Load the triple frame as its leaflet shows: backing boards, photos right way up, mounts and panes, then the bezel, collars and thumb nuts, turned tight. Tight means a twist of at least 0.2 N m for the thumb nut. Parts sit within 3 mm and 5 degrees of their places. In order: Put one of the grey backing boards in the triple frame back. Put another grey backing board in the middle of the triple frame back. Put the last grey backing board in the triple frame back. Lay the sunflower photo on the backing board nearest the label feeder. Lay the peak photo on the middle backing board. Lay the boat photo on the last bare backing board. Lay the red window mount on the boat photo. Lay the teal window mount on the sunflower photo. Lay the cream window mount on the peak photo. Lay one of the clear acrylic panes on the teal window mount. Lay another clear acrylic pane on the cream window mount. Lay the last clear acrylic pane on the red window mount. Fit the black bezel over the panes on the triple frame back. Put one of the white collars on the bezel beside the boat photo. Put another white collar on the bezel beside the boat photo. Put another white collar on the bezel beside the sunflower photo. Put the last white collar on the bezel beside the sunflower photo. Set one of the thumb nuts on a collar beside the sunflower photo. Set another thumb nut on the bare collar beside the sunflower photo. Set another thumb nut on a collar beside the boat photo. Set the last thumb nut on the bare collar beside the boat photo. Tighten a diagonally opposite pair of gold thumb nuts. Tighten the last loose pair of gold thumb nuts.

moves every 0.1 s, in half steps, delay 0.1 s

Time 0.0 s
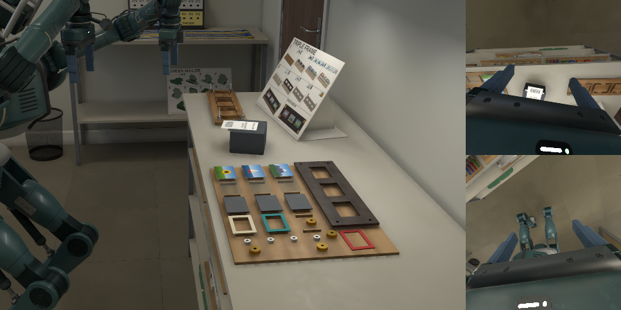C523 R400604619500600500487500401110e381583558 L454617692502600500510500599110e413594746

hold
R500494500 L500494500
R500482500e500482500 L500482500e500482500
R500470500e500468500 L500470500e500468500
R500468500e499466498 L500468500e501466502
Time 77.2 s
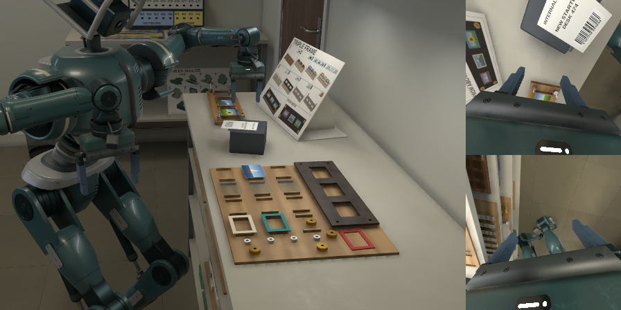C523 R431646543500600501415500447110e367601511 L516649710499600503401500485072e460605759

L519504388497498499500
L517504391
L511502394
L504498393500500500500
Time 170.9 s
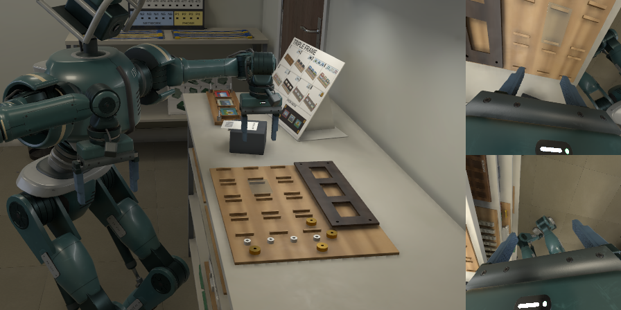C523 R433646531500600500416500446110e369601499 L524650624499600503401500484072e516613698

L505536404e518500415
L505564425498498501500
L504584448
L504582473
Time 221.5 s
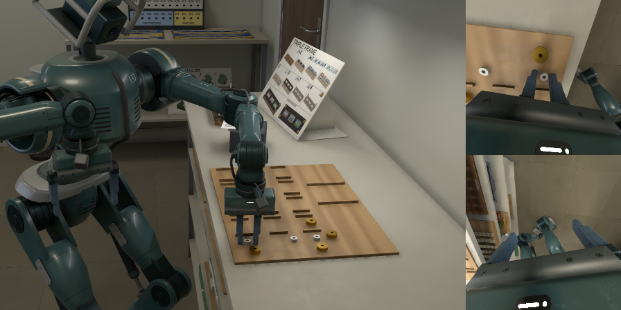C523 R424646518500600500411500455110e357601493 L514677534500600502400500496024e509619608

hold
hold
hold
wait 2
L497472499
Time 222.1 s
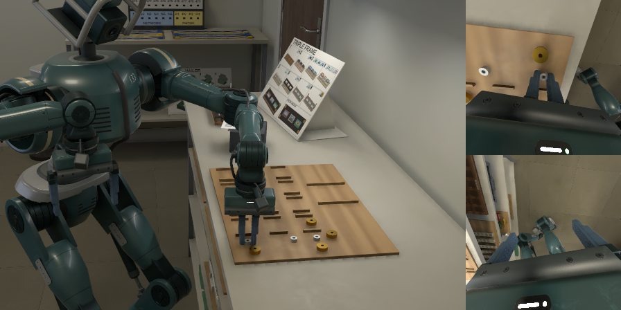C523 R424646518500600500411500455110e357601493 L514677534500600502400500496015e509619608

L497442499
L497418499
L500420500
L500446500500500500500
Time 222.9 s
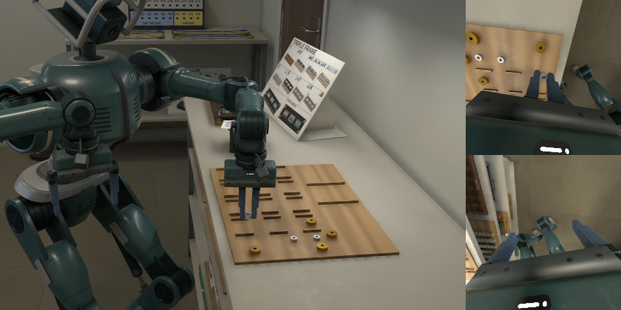C523 R424646518500600500411500455110e357601493 L514660533500600502400500496015e509610608

hold
B498502503
B494507509
B489515519
B483522529
B478527537
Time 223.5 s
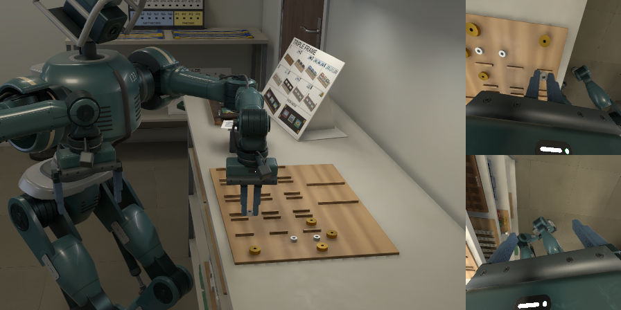C523 R426646522500600500412500453110e360601495 L516660540500600502400500494015e509611614

B474531542
B473532544
B473532544
B474530541
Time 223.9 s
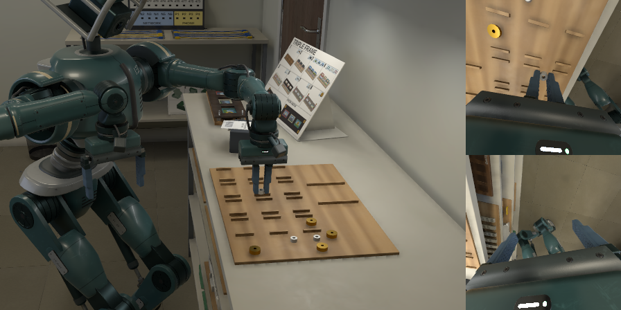C523 R437646541500600500418500443110e374601507 L524660570499600502402500482015e507611643

B478527536
B483521529
B489514520
B495507509
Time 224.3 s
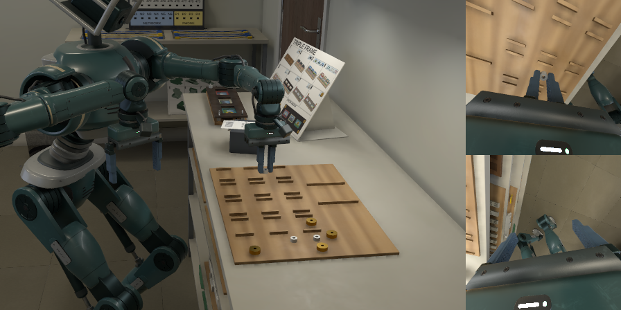C523 R444646560500600500425500434110e385601519 L527660598499600502404500471015e503611669

hold
hold
hold
hold
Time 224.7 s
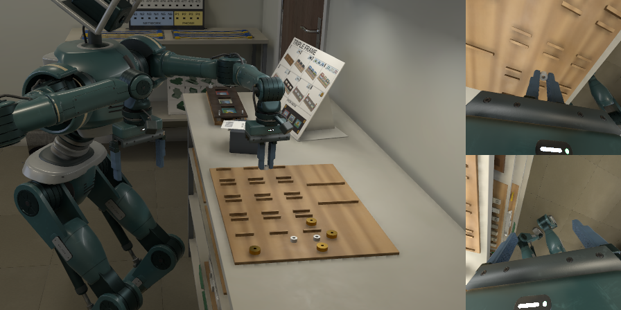C523 R445646563500600500426500433110e387601521 L527660601499600502405500470015e503611672

hold
hold
L499472503
L497444511
L495436541
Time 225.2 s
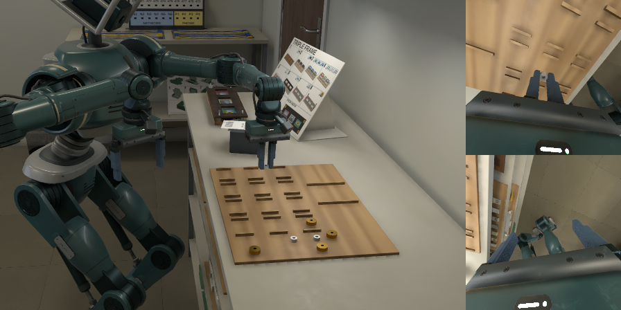C523 R445646563500600500426500433110e387601521 L527658602499600502405500470015e503610672

L492452574
L490470600
L486486610
L483494613
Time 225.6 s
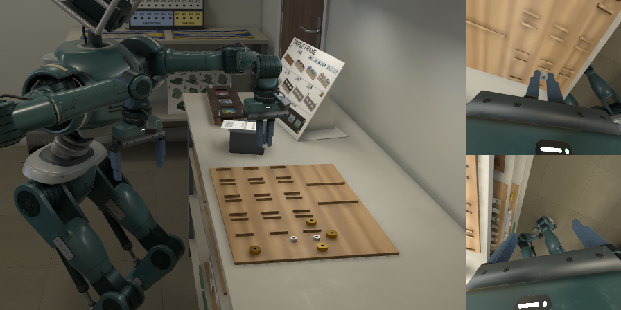C523 R445646563500600500426500433110e387601521 L526648615500600502405500470015e507605687

L485498612
L485500612
L486500610e486490610
L486498614e476486612
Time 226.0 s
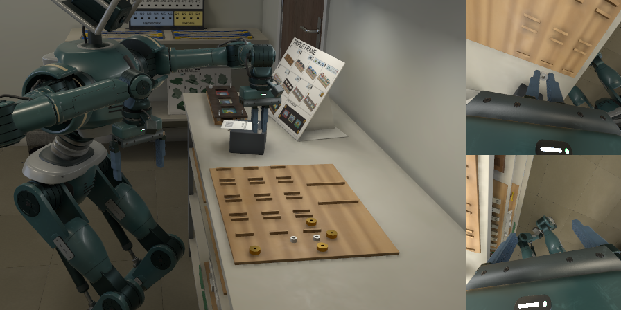C523 R445646563500600500426500433110e387601521 L523647638500600501405500470015e509607710

L484498615e468492610
L483502613e463506604
L485502612
L485500612
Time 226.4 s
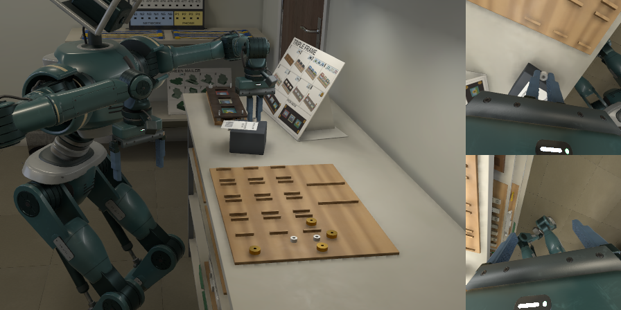C523 R445646563500600500426500433110e387602521 L521646662500600501405500470015e503605734

L485498612
L485498612
L486500614
L487502611
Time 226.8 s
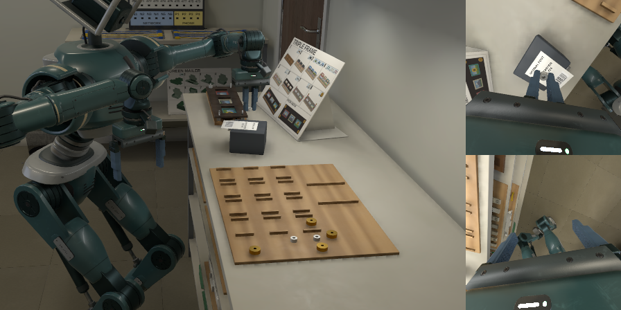C523 R445646563500600500426500433110e387602521 L518646685500600502405500470015e491608754

L485502612
L482504611
L481506612
L482506611
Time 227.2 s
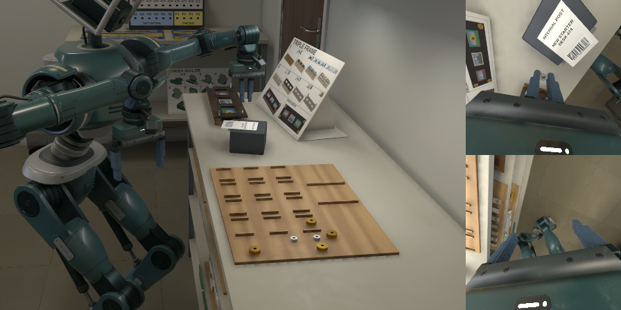C523 R445646563500600500426500433110e387602521 L515647709499600502405500470015e474611769

L484504610
L484502610
L484500610
L485498612
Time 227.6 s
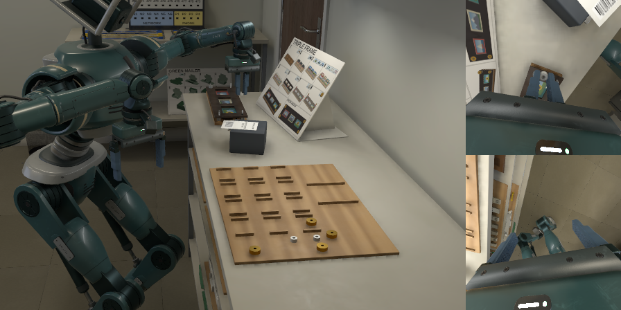C523 R445646563500600500426500433110e387602521 L512648732499600502405500470015e455613778

L485496612
L486498610e440494507
L488498609e447478503
L489498610e451460501
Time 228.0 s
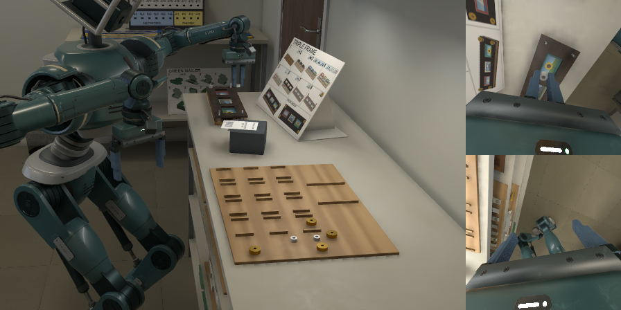C523 R445646563500600500426500433110e387601521 L509647756499600501405500470015e441614781

L489498610e462466500
L490498609e477478499
L491500614e488490499
L487504616e496500500
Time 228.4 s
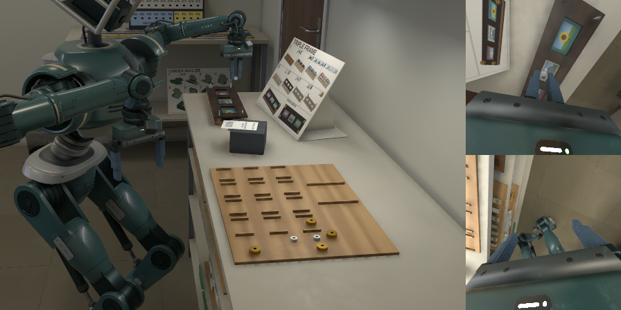C523 R445646563500600500426500433110e387601521 L507647779499600501405500470015e433607781

L484504615
L481502617
L478502616
L483504609
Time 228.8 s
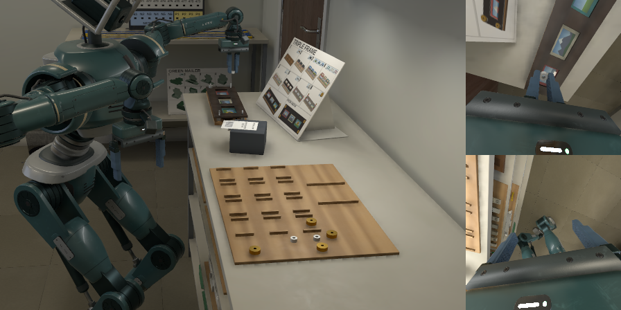C523 R445646563500600500426500433110e387601521 L504647804499600501405500470015e434607781

L491508598
L494520578
L495534559
L497548540
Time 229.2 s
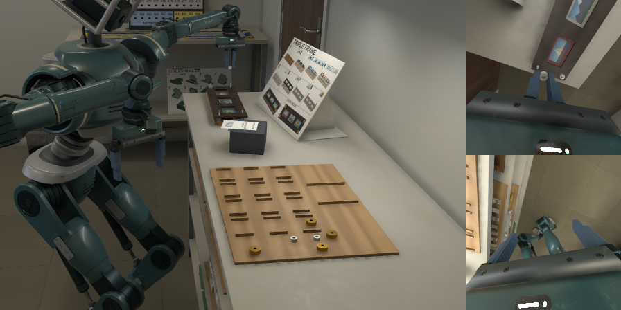C523 R445646563500600500426500433110e387601521 L501649824499600501405500470015e441606781

L498556526
L498556513
L501548502e496518502
L500530500e496512500
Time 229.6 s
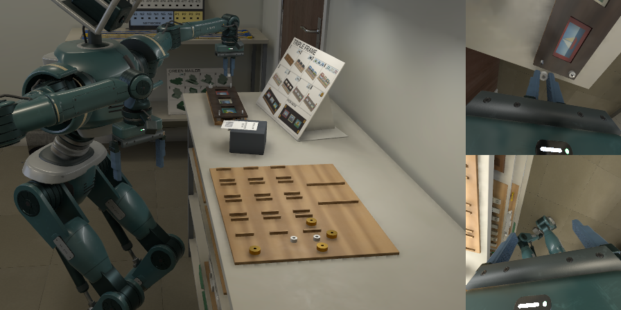C523 R445646563500600500426500433110e387601521 L501660830499600502405500470015e444608780

L502510499
hold
hold
hold
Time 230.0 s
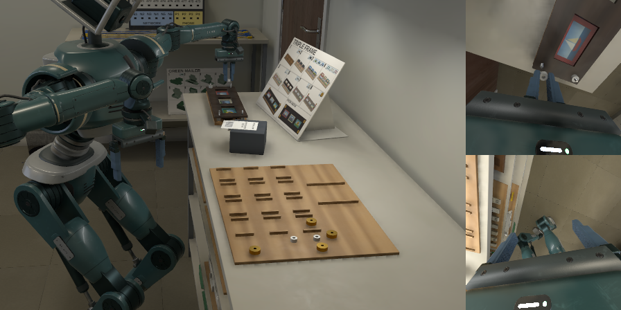C523 R445646563500600500426500433110e387601521 L501664830499600502405500470015e444610780

hold
L501500497
hold
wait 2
L509504491
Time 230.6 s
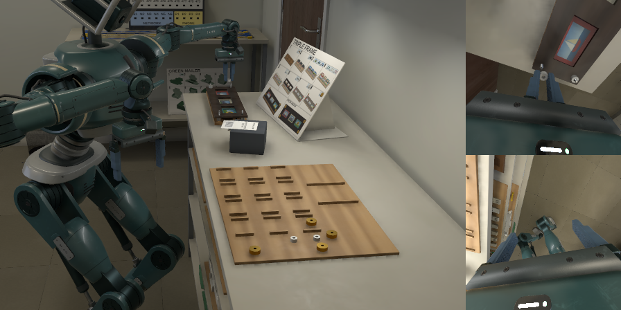C523 R445646563500600500426500433110e387601521 L501664830499600502405500470015e443610781

L517506484
L516508487
L506506494
L502506499
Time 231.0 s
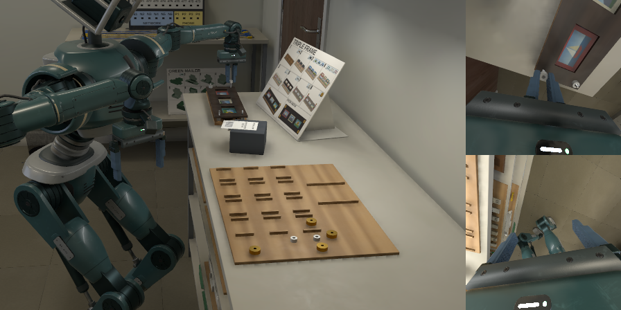C523 R445646563500600500426500433110e387601521 L503665828499600502405500470015e444610780

L501506502
L500508500
L500510500
hold
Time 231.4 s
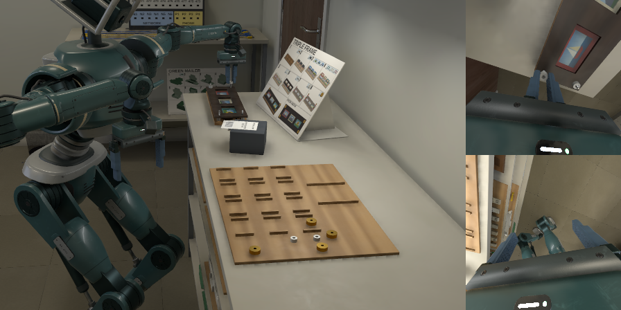C523 R445646563500600500426500433110e387601521 L503665828500600502405500470015e444610780

hold
hold
L500504500
L498502501
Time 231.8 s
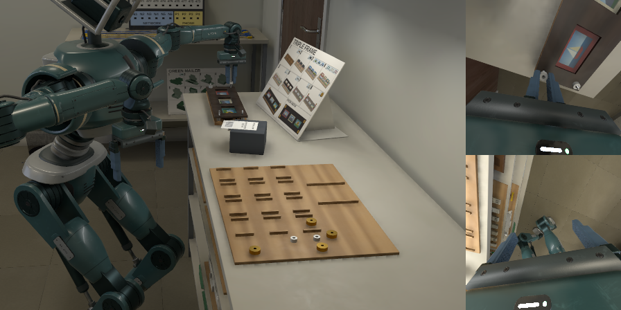C523 R445646563500600500426500433110e387601521 L503666828500600502405500470015e444610780

hold
L497502504
hold
L499502503
L500502500
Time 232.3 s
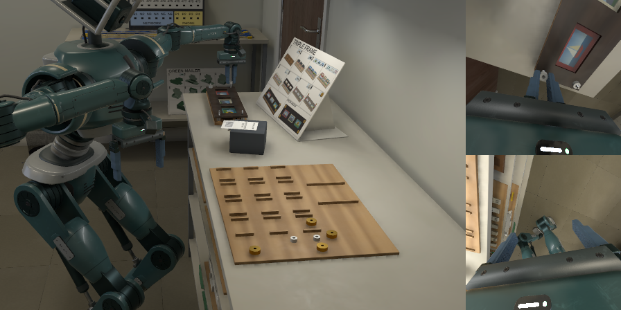C523 R445646563500600500426500433110e387601521 L503666828499600502405500470015e444610780

L499504498
L501504497
hold
hold
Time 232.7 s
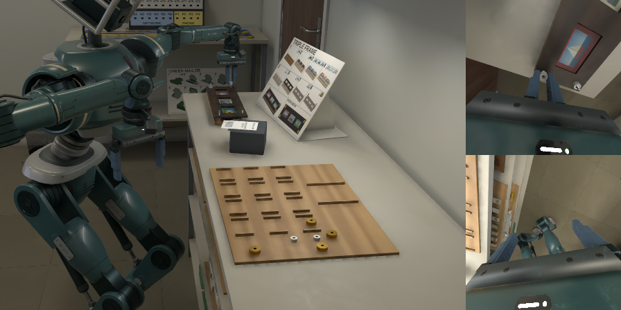C523 R445646563500600500426500433110e387601521 L503667828499600502405500470015e444610780

L499514498
L499524498500500500515
L500520496500500500509
hold
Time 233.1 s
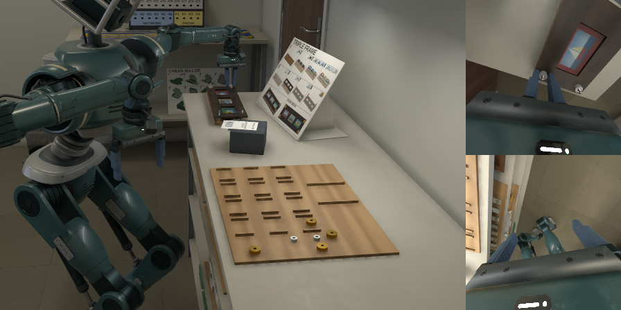C523 R445646563500600500426500433110e387601521 L503670828499600502405500470023e444610781

hold
L498496501
L499472498
L496448493
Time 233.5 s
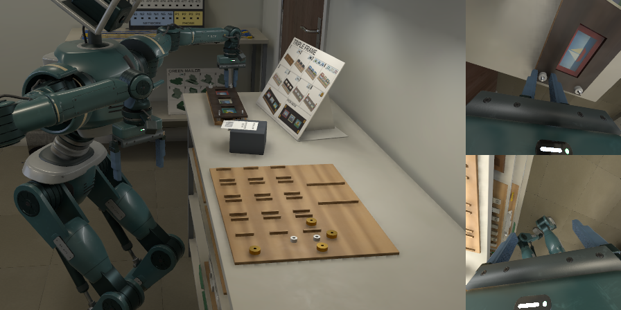C523 R445646563500600500426500433110e387601521 L503669827499600502405500470024e443610781

L484450470
L471468450e434494504
L477486460
L492498484
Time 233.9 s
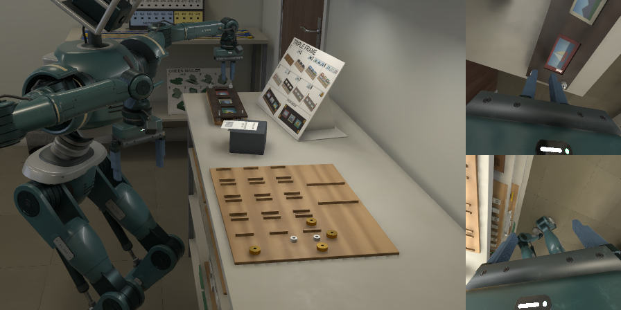C523 R445646563500600500426500433110e387601521 L499660820500600503405500470024e436608781

L501502497498500501500
hold
B500499500
B502497499
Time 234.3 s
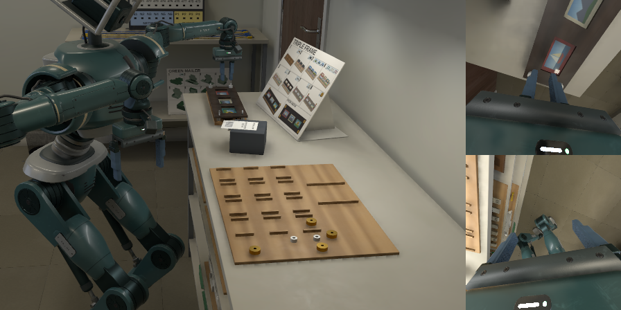C523 R445646563500600500426500433110e387602521 L499660820499600502405500470024e433608781

B505493497
B509488495
B512483493
B516478492
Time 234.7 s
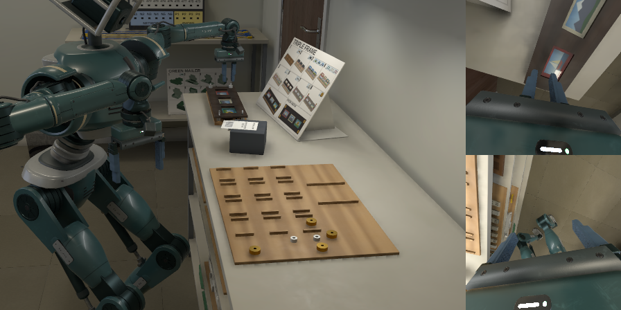C523 R445646558500600500425500434110e387602518 L501660814499600502404500471024e435608778

B519474490
B521471489
B523468488
B525465487
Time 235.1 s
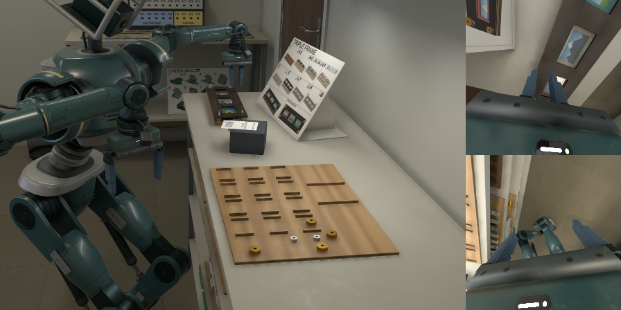C523 R445646544500600500423500436110e386602506 L509660798499600502404500474024e442608764

B526463486
B527461485
B527461485
B527461485
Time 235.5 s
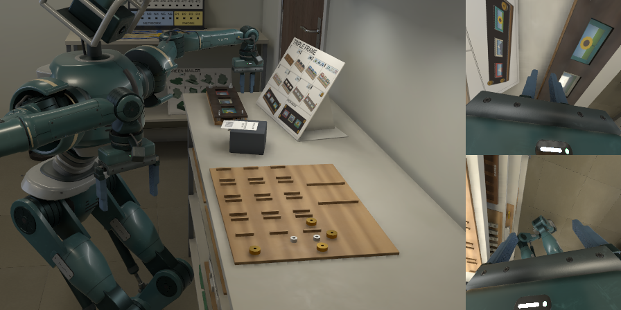C523 R445646523500600500420500439110e384602488 L520660774499600502403500478024e450608744

B526462485
B525464486
B524467487
B522469488
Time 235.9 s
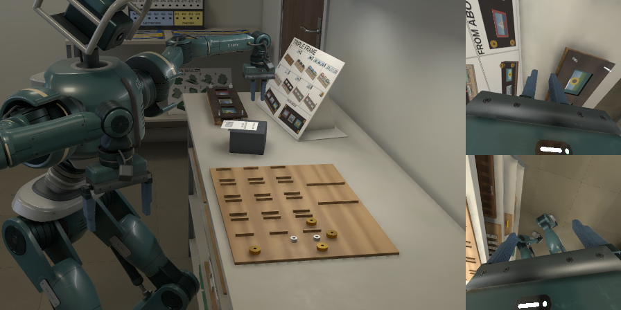C523 R443646502500600500418500443110e381602470 L529660750499600502402500482024e459608723

B520472489
B517476491
B514480493
B511485494
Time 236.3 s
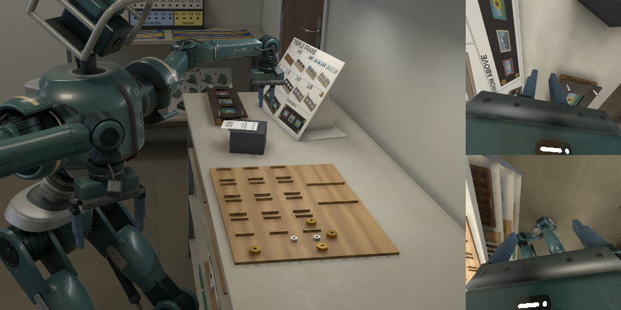C523 R442646488500600500416500445110e379602456 L535660733499600502401500485024e464608707

B507490496
B504495498
hold
hold
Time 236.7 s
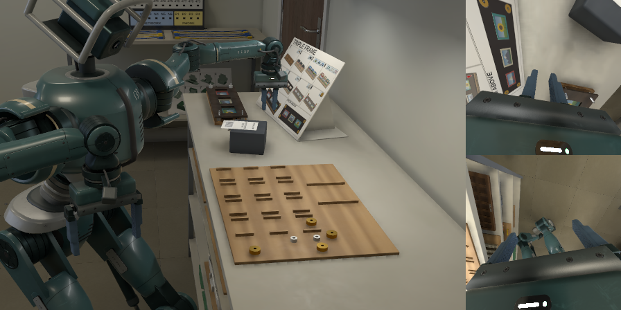C523 R442646483500600500416500446110e378602451 L537660727499600502401500486024e466608700

hold
hold
L502468499
L504440491500500500505
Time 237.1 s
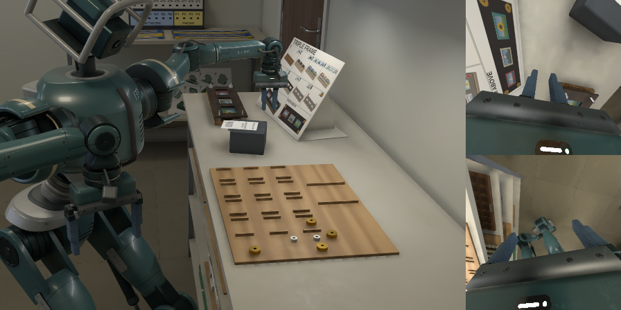C523 R442646483500600500416500446110e378602451 L537660728499600502401500486024e466608700

L505442459500494500500
L506466422500490500500
L507484399500486500497e486502503
L507496390500486500500e488506502
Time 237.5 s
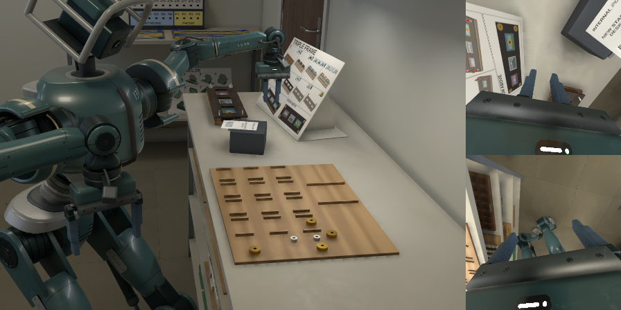C523 R442646483500600500416500446110e378602451 L538650717500600502402500481029e465606700

L511502385500486500500e503508501
L514504386498484501500e511506499
L516504390498484501500
L516504394498486501500
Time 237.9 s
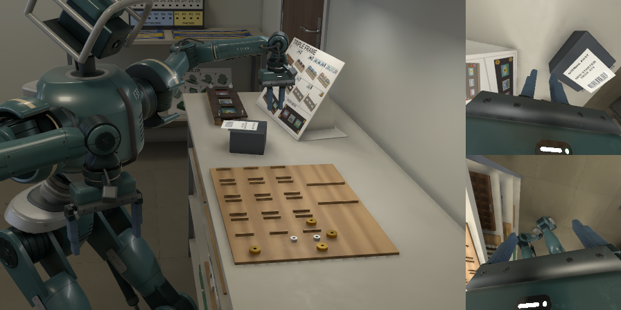C523 R442646483500600500416500446110e378601451 L540650693499600503405500470026e465607700

L514502395498486501500
L515502392497486499500
L517502391499486498500
L517500391500484500500
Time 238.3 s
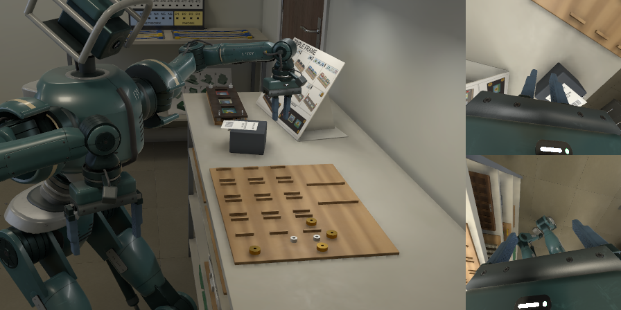C523 R442646483500600500416500446110e378602451 L543650671499600502408500461026e472607699

L514500390498484501500
L511502390498486501500
L512500391500486500500
L514498390500486500500
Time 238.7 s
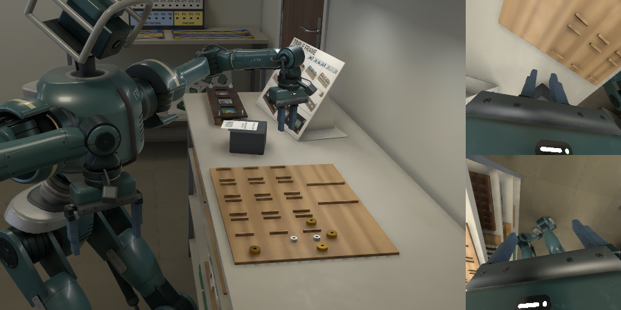C523 R442646483500600500416500446110e378602451 L545650648499600502413500451026e485610694

L514498386500484500500
L512500387500484500500
L510500388499486498500e576516439
L510500391497486499500e569510434
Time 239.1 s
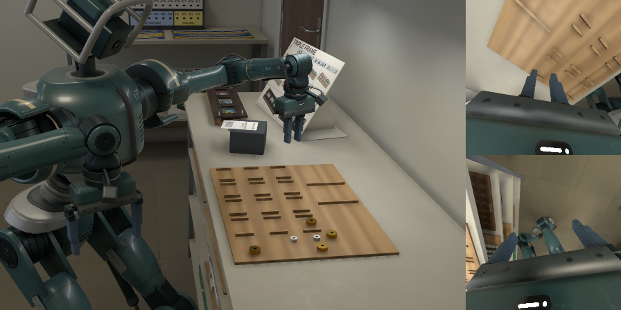C523 R442646483500600500416500446110e378602451 L547650625498600502419500442026e502615683

L512496391497486499500
L515494392500486500500
L516498390500486500500e561502411
L515502388500484500500e551488414
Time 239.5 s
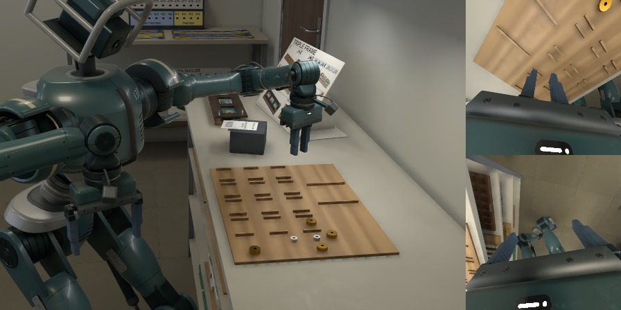C523 R442646483500600500416500446110e378601451 L550649602498600502425500434026e516617668

L513502389500484500500e543476416
Re500500500 L511500390499486498500e536476410
L512500391499486498500
L515500392499486498500
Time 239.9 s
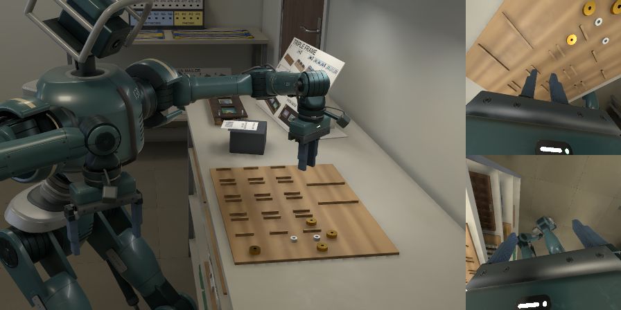C523 R442646483500600500416500446110e378601451 L552650578498600502433500426026e526613648

L514502390497484499500
L510508392498482501500
L509526398500482500500
L508544409499486498500
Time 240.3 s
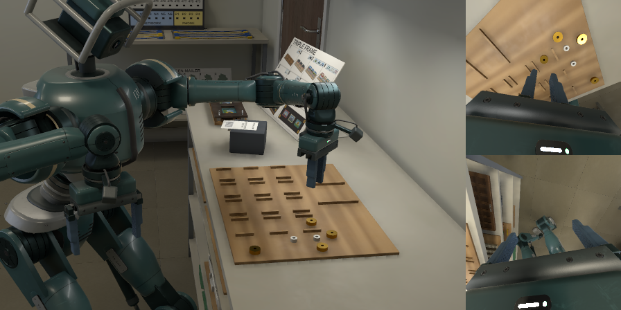C523 R442646483500600500416500446110e378601451 L554651556497600501443500418026e529612627

L507570433
L508588455
L505582479500500500500
L503562494
